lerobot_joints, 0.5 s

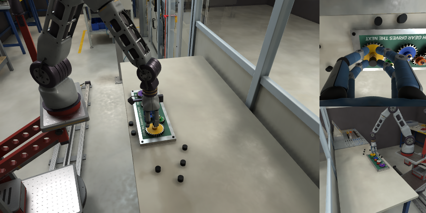R joints 42 26 122 0 32 -119, 614 -304 926, 0 0 -100, 21 98 0, 14, tips 19 -15 146, 18 15 147, -18 17 147, -18 -17 147. Torso joints 430. Base. Camera 358 -970 1548, 33 73 -60, 91 -41 0
{"j1.pos": 41.6, "j2.pos": 25.9, "j3.pos": 121.7, "j4.pos": -0.2, "j5.pos": 32.2, "j6.pos": -119.0, "grip.pos": 11, "thumb_x.pos": 18.7, "thumb_y.pos": -14.9, "thumb_z.pos": 146.5, "index_x.pos": 18.4, "index_y.pos": 14.7, "index_z.pos": 146.7, "middle_x.pos": -18.4, "middle_y.pos": 16.8, "middle_z.pos": 147.0, "ring_x.pos": -18.4, "ring_y.pos": -16.9, "ring_z.pos": 146.9, "t1.pos": 430.0, "forward.pos": 0.0, "left.pos": 0.0, "turn_left.pos": 0.0}

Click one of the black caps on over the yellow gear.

{"j1.pos": 41.6, "j2.pos": 26.7, "j3.pos": 122.1, "j4.pos": -0.2, "j5.pos": 31.0, "j6.pos": -119.1, "grip.pos": 11, "thumb_x.pos": 18.6, "thumb_y.pos": -15.1, "thumb_z.pos": 146.5, "index_x.pos": 18.4, "index_y.pos": 15.0, "index_z.pos": 146.8, "middle_x.pos": -18.4, "middle_y.pos": 7.8, "middle_z.pos": 144.1, "ring_x.pos": -18.4, "ring_y.pos": -7.8, "ring_z.pos": 143.8, "t1.pos": 430.0, "forward.pos": 0.1, "left.pos": 0.2, "turn_left.pos": 0.0}
